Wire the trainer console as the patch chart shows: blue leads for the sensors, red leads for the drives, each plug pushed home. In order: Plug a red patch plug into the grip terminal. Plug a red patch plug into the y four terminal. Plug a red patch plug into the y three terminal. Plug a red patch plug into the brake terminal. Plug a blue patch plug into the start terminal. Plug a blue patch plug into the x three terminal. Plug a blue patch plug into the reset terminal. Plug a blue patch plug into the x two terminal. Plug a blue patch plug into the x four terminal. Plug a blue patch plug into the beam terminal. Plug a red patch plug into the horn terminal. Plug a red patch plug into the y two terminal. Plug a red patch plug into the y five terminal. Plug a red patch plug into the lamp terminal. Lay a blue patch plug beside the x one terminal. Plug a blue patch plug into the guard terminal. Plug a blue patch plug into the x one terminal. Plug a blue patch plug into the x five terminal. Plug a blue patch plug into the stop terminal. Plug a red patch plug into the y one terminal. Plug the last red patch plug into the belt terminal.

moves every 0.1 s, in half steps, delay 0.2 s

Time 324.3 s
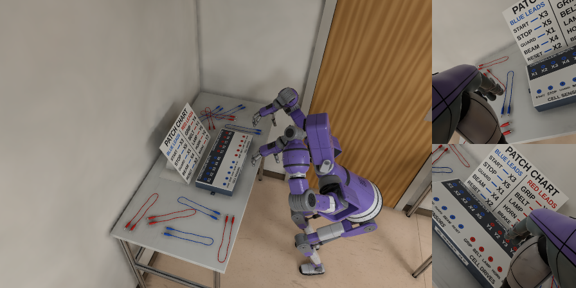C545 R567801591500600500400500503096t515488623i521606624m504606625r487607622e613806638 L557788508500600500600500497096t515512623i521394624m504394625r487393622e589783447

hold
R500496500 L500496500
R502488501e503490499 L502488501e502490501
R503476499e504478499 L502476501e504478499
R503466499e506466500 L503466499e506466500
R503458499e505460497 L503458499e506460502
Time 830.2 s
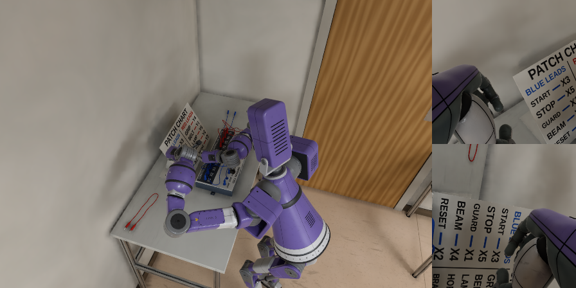C545 R486811546491550586402509484010t518529607i517565608m506544574r490540566e553792571 L452783511510594533586508449011t517471607i518435608m507456574r490460566e458763410

R578486594472516463500e588440540
R589486587467516468500e600442534 L498498499
R598490580462516470500e604464523
R605496571457516477500
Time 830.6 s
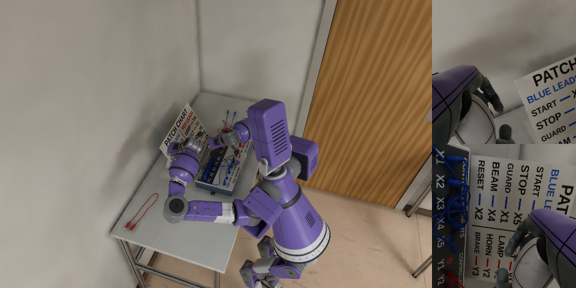C545 R502810567518561577407536493010t518529607i517565608m507544574r490540566e570784580 L451786520506594534593508463011t517471607i518435608m507456574r490460566e457761422

R610498562451514481500
R620498551446512490500
R622490539444510502500
R618466525445510513500
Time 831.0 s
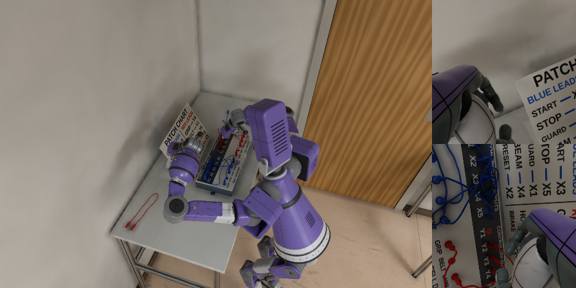C545 R523810581536576553413549489010t518529607i517565608m507544574r490540566e592780583 L451785520505594534593508463011t517471607i518435608m507456574r490460566e457761421

R611436516448508523500
R600412504456506531500
R590402497464504537500
R584392488472502539500
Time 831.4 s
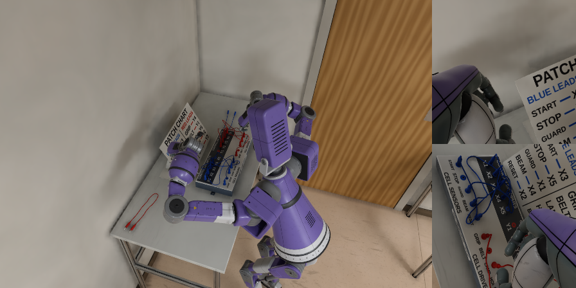C545 R547803586532593519409536478010t518529607i517565608m507544574r490540566e621776578 L451785520505594534593508463011t517471607i518435608m507456574r490460566e457761421

R577392479478500541500e574488449
R572390474483500543500
R567396472490500543500
R556408472494500538500
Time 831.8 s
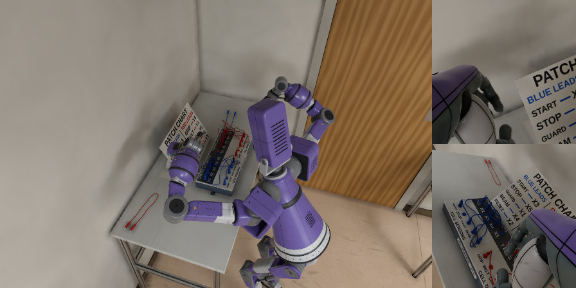C545 R563782583505600499403504475010t518529607i517565608m507544574r490540566e640772567 L451785520505594534593508463011t517471607i518435608m507456574r490460566e457761421

R542430474496498530500
R524468485498498518500
R511500493499500508500
R503512499
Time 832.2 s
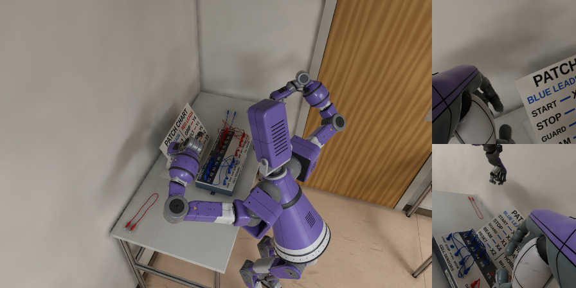C545 R574763577477597494406477475010t518529607i517565608m507544574r490540566e649772558 L451785520505594534593508463011t517471607i518435608m507456574r490460566e457761421

hold
hold
hold
B500499500
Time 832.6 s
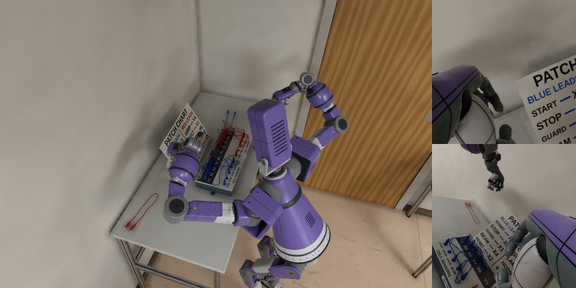C545 R576764576474596493407473475010t518529607i517565608m507544574r490540566e652773555 L451785520505594534593508463011t517471607i518435608m507456574r490460566e457761421

B501497499
B503493497
B505490496
B507486494
B508483493
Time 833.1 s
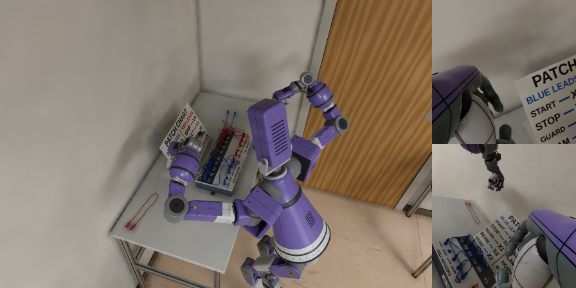C545 R576763577474596494407473475010t518529607i517565608m507544574r490540566e653773556 L451785521505594534592508463011t517471607i518435608m507456574r490460566e457761423

B509479492
B511476491
B512473489
B513471488
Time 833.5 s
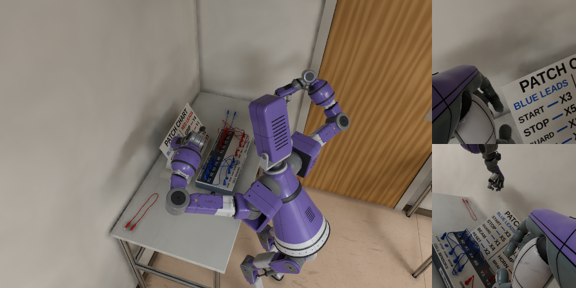C545 R580764585474596494406473477010t518529607i517565608m507544574r490540566e656773562 L454785530506594534592508461011t517471607i518435608m507456574r490460566e458761432

R500500500 B515467487
B516466486
B516464485
B517462484
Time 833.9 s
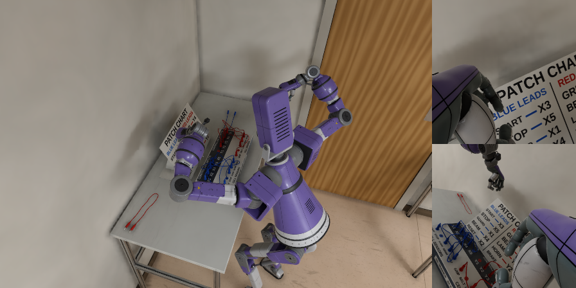C545 R587764597474596495406473480010t518529607i517565608m507544574r490540566e662773572 L460785547507594534590508458011t517471607i518435608m507456574r490460566e460761449

B518460484
B518459484
B518458483
B519458483
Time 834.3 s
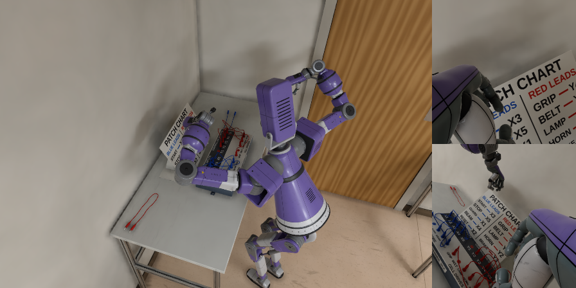C545 R598764613473596496405473484010t518529607i517565608m507544574r490540566e671773584 L468785569509594533589508454011t517471607i518435608m507456574r490460566e464761470

B519458483
B519459484
B518459483
B518459483
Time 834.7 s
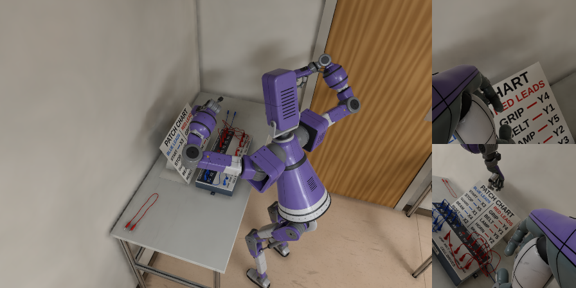C545 R610764630473596497404473489010t518529607i517565608m507544574r490540566e682773597 L478785592510594533586508450011t517471607i518435608m507456574r490460566e469761494

B517460484
B517462485
B517464486
B516466486
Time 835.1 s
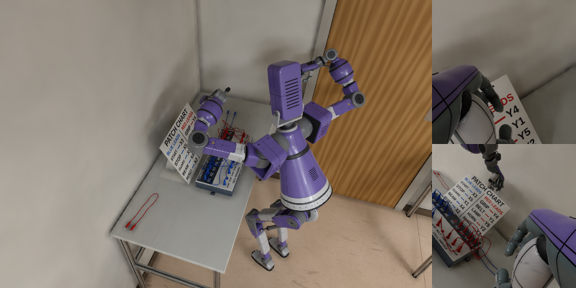C545 R622764646473596499404473493010t518529607i517565608m507544574r490540566e693773610 L489785614512594532584508446011t517471607i518435608m507456574r490460566e475761516

B514468487
B513471488
B512474490
B511477490
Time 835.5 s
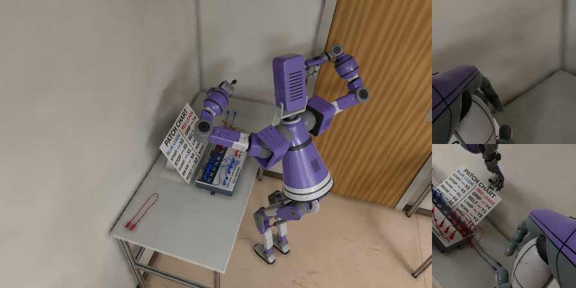C545 R633764659473596500404473497010t518529607i517565608m507544574r490540566e702773620 L498785633513594532582508443011t517471607i518435608m507456574r490460566e481761536

B509480492
B508483493
B506486495
B504490496
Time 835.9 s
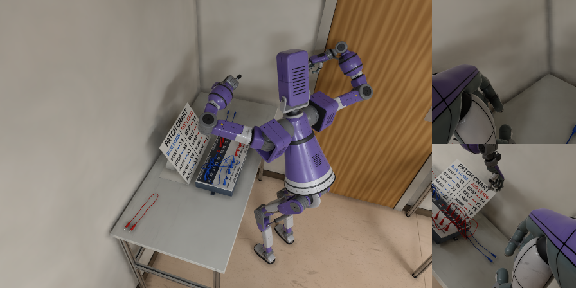C545 R641764668473596500404473500010t518529607i517565608m507544574r490540566e709773627 L506785645514594531580508440011t517471607i518435608m507456574r490460566e486761549

B503494497
hold
hold
hold
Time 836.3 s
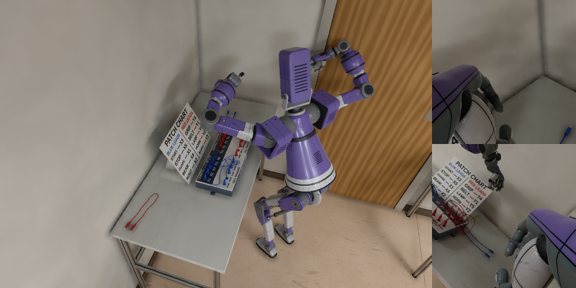C545 R645764672473596501404473501010t518529607i517565608m507544574r490540566e712773630 L509785651514594531579508439011t517471607i518435608m507456574r490460566e488761554

hold
hold
hold
hold
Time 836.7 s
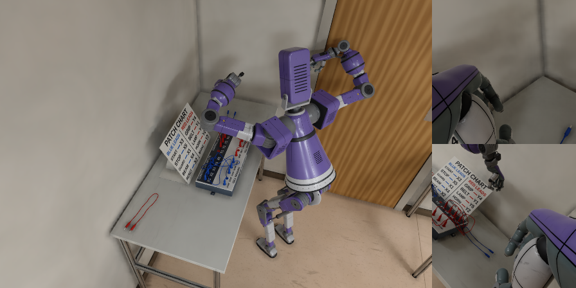C545 R645764671473596501404473501010t518529607i517565608m507544574r490540566e712773630 L509785650514594531579508439011t517471607i518435608m507456574r490460566e488761554

L502520513500498500500
L505546529501494498500
L509578549501488496500
L510596563504482495500
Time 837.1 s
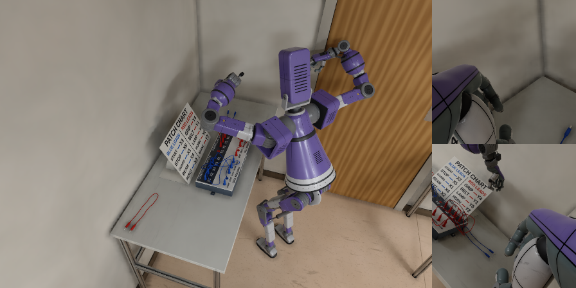C545 R645764671473596501404473501010t518529607i517565608m507544574r490540566e712773630 L509786651514594532579508440011t517471607i518435608m507456574r490460566e488761555

L513602568504478493500e517540569
L515604568504474493500
L513604568506472494500
L514606566506470494500
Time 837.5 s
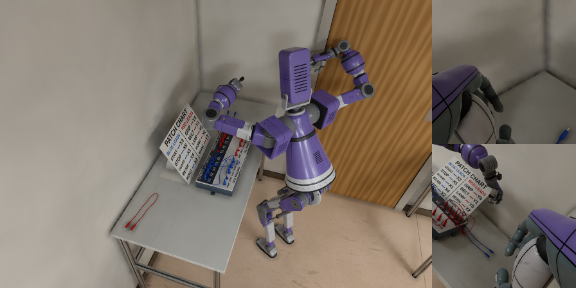C545 R645764671473596501404473501010t518529607i517565608m507544574r490540566e712773630 L511804663514593534586506449011t517471607i518435608m507456574r490460566e490769567

L512608570507470492500e543560574
L510606569508472494500e550560572
L509612566508474494500e553562567
L508610558508478496500e557562557
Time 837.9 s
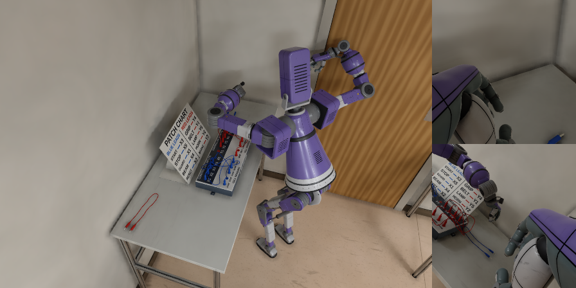C545 R645764671473596501404473501010t518529607i517565608m507544574r490540566e713773630 L514825677512591540595502467011t517471607i518435608m507456574r490460566e497780582

L506596544505484497500
L507576530504488499500
L504558514
L501540504
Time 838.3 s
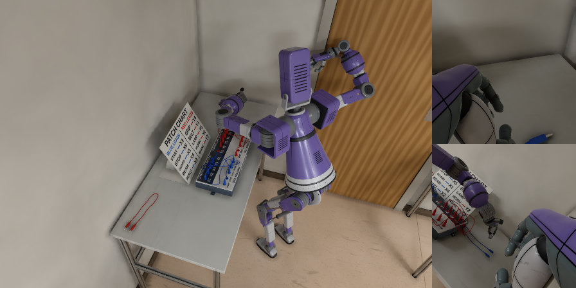C545 R645764672473596501404473501010t518529607i517565608m507544574r490540566e713773630 L516847689508589545598500482011t517471607i518435608m507456574r490460566e508792594

L498520499
hold
L500500500
hold
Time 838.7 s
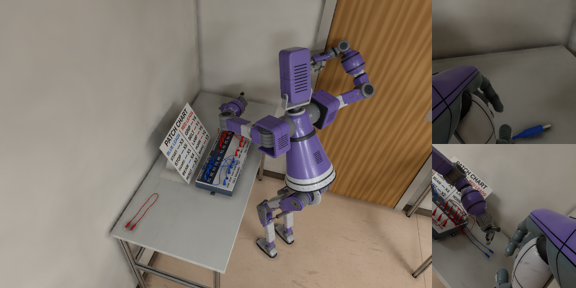C545 R645764671473596501404473501010t518529607i517565608m507544574r490540566e713773630 L516856691507588546599500485011t517471607i518435608m507456574r490460566e512798596

L499502502
L503502516
L511506531
L514516541
L511530542
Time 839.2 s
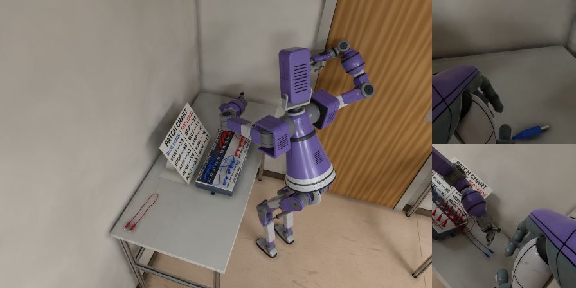C545 R645764671473596501404473501010t518529607i517565608m507544574r490540566e713773630 L516856693507588547599500485011t517471607i518435608m507456574r490460566e513798597

L509542530e542516525
L506546515e531516515
L501540503500502500500
L502526501
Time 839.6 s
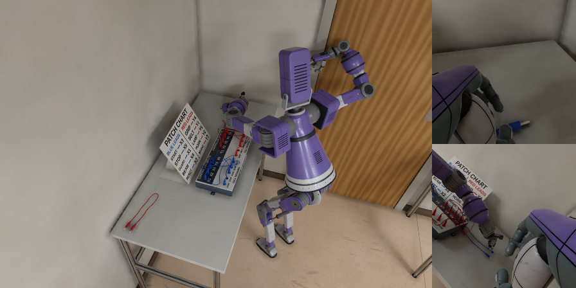C545 R645764672473596501404473501010t518529607i517565608m507544574r490540566e713773630 L519863700507588546599500485011t517471607i518435608m507456574r490460566e522801603

L500516500
L500512500
hold
L500504500
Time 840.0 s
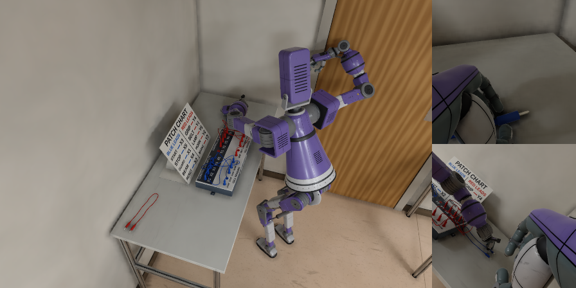C545 R645764671473596501404473501010t518529607i517565608m507544574r490540566e712773630 L519868700507588546599500484011t517471607i518435608m507456574r490460566e525803604

hold
L500500500
hold
Lt500498500i500502500
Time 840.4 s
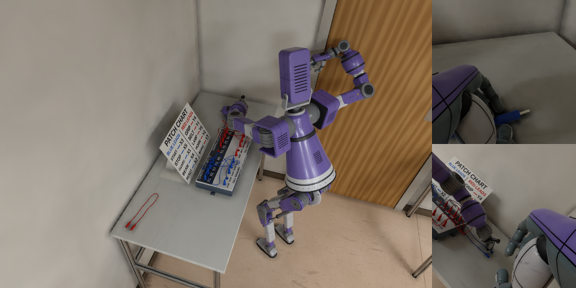C545 R645764671473596501404473501010t518529607i517565608m507544574r490540566e712773630 L519869700507588546599500484011t517471606i518435608m507456574r490460566e525804604

Lt500495500i500505500
hold
Li501505500
Li501505500
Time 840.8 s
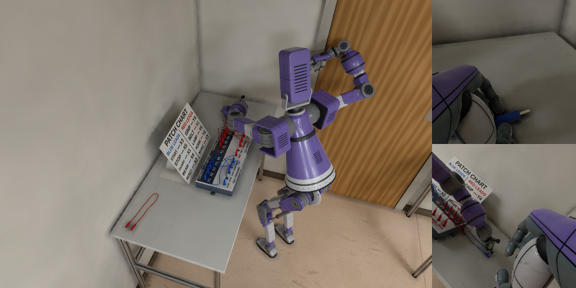C545 R645764671473596501404473501010t518529607i517565608m507544574r490540566e712773630 L519869700507588546599500484006t517468606i518438608m507456574r490460566e525804604

Lt500499500i501505500
Lt500498500i499500500
Lt500499499i500502499
Lt501496497i501505497m500500497r500500497
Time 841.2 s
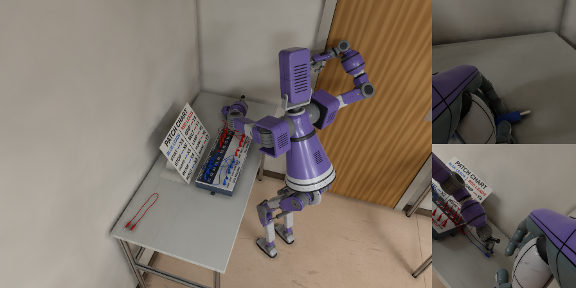C545 R645764671473596501404473501010t518529607i517565608m507544574r490540566e712773630 L519869700507588546599500484002t517466607i519443608m507456574r490460566e525804604

Lt501494495i502508495
Lt501494496i501507496m500500497r500500497
Lt501492497i501508497m500500497r500500497
Lm500500497
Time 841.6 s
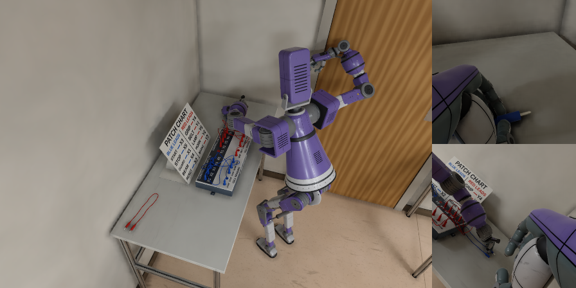C545 R645764671473596501404473501010t518529607i517565608m507544574r490540566e712773630 L519869700507588546599500484000t518465605i519444607m507456571r490460563e525804604

Lm500500497r500500497
Lm500500497r500500497
hold
Li502508495m500500497r500499498
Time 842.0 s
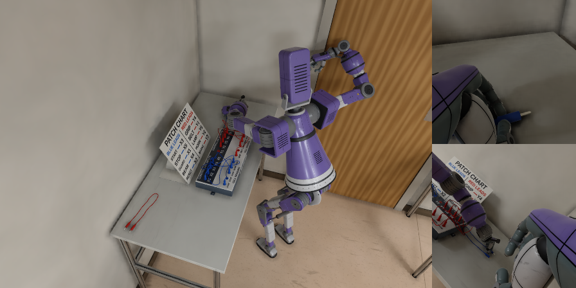C545 R645764671473596501404473501010t518529607i517565608m507544574r490540566e712773630 L519869700507588546599500484000t518465606i519444608m507456568r490459560e525804604

hold
hold
L500494500m500499498r500499499
L500484500
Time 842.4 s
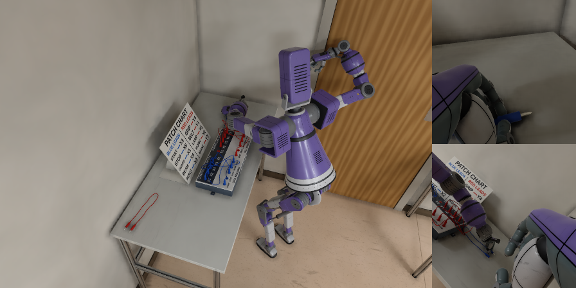C545 R645764671473596501404473501010t518529607i517565608m507544574r490540566e712773630 L519869700507588546599500484000t518465606i520444608m507456564r490459557e525804604

L497466501
L498452499r499499499
L500434500
L502418501e475456498
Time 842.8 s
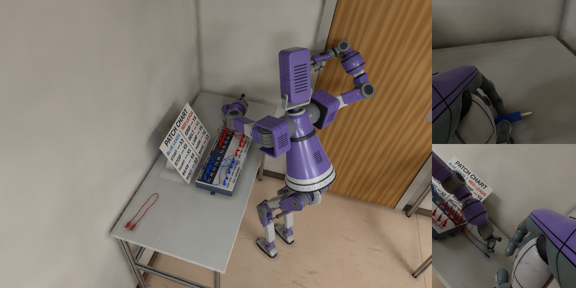C545 R645764671473596501404473501010t518529607i517565608m507544574r490540566e712773630 L519864700507588546599500484001t518465606i520444608m507455563r490458557e524803603

L500396500497506501500e470440496
L501376498491514501500e468428495
L501368492484526503500e467420493
L503368491477536505500e475418492
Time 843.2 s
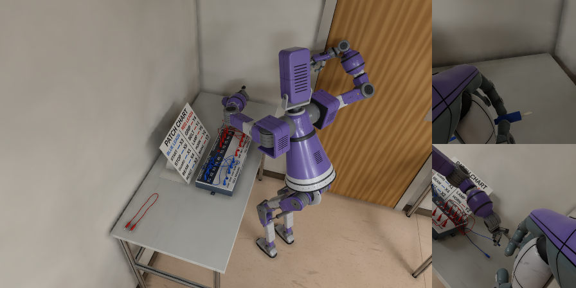C545 R645764672473596501404473501010t518529607i517565608m507544574r490540566e713773630 L519846700508589545598501482001t518465606i520444608m507455563r489457556e519794603

L501368492473544510500e487416496
L502368494470552513500
L501368492466558518500
L503368492467562523500
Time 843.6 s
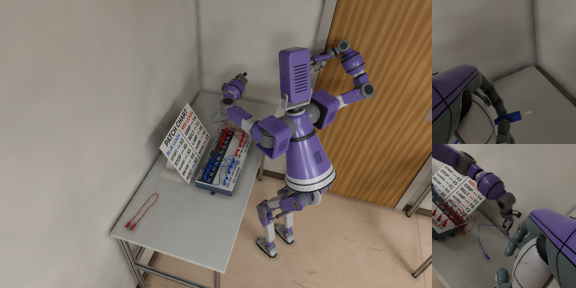C545 R645764671473596501404473501010t518529607i517565608m507544574r490540566e712773630 L519819698513595528590501457001t518465606i520444608m507455563r489457556e513778601

L503372492470562528500
L506380494473562531500
L508386494478562533500e540430507
L509386492481564536500
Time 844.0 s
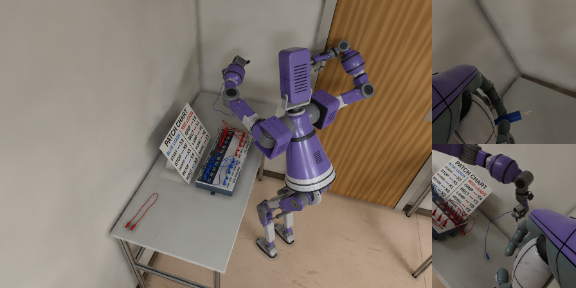C545 R645764671473596501404473501010t518529607i517565608m507544574r490540566e712773630 L519793695502600502564500423001t518465606i520444608m507455563r489457556e517762602

L506390489485562539500
L504394487488562540500
L506392487493562540500
L507388485497564541500
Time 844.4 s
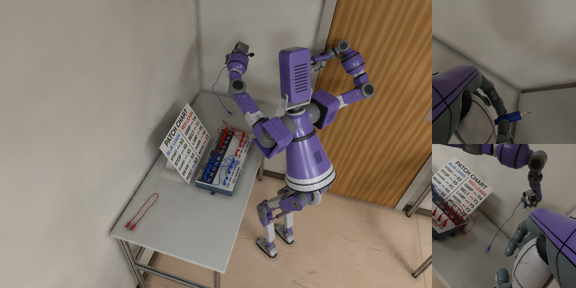C545 R645764671473596501404473501010t518529607i517565608m507544574r490540566e713772630 L520767693472596495520501402001t518465606i520444608m507455563r489457556e526747602

L506388483501562540500
L505386480507562541500e492456468
L502386475512562538500e482460460
L504384470515562537500e477466456
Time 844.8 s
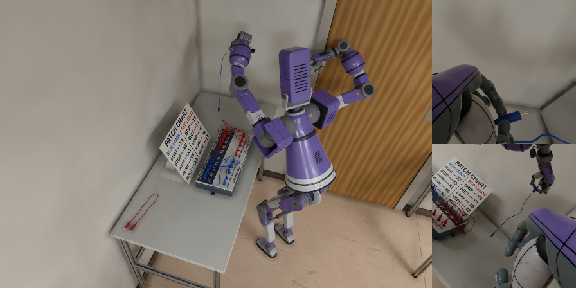C545 R645764671473596501404473501010t518529607i517565608m507544574r490540566e713772630 L520747691450586510481500402001t518465606i520444608m507455563r489457556e527740599

L504388457517556531500e469472454
L504394444518550527500e463476447
L505416430516542522500
L505438422513532517500
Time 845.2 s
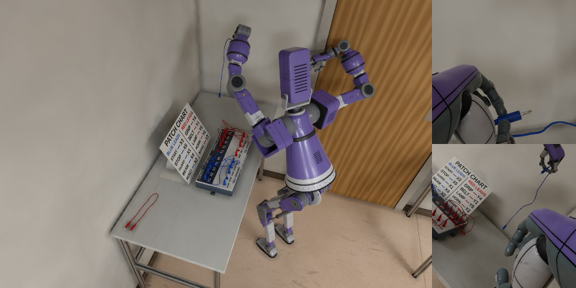C545 R645764671473596501404473501010t518529607i517565608m507544574r490540566e712773630 L521723685441569542442501418001t518465606i520444608m507455563r489457556e522732591

L506464426509522510500
L507482437506516506500
L506496464
L502500488500504500500
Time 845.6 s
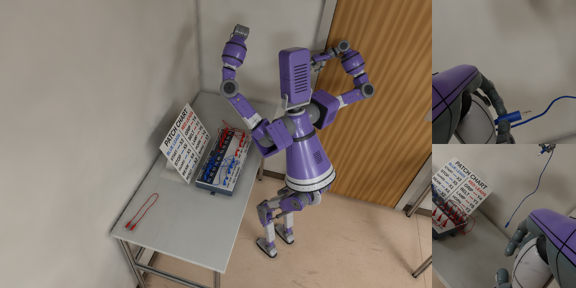C545 R645764671473596501404473501010t518529607i517565608m507544574r490540566e712773630 L523710670445558560426500433001t518465606i520444608m507455563r489457556e513731579

hold
L499502502
hold
hold
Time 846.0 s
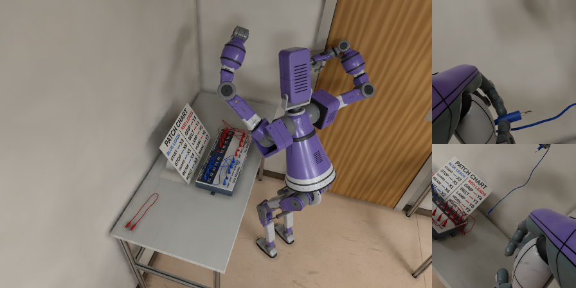C545 R645764672473596501404473501010t518529607i517565608m507544574r490540566e712773630 L523710668447557563424500435001t518465606i520444608m507455563r489457556e510732576

hold
L500500500
hold
hold
